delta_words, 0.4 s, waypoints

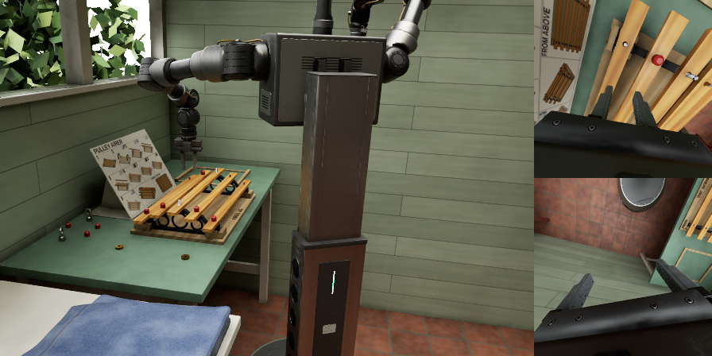R 372 79 1877, 0 100 0, -96 0 -27, 110. L -312 508 1768, 0 100 0, 100 0 -2, 36. Base. Camera 642, 1 30 96, 100 -3 0

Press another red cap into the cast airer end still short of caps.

R near 1 tipaway 0 L left 55 down 9 near 115 ccw 25 B500500500
